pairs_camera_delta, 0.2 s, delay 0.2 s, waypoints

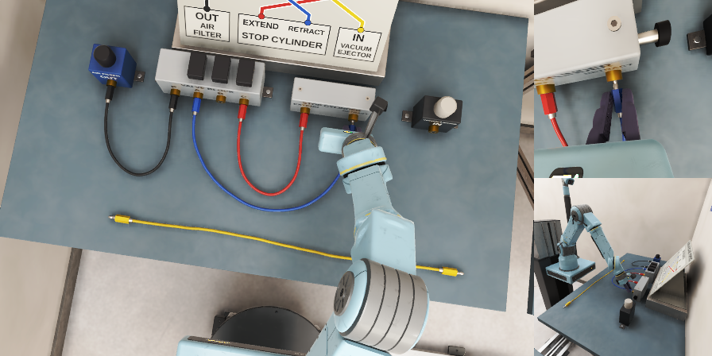R 187 -98 1085, 7 -44 90, 99 14 -1, 14. Camera 1105, 0 -14 -99

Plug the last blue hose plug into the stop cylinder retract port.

position x=+3 y=-19 z=+4 rotation rx=+0.0 ry=+0.1 rz=+0.0 grip=-14
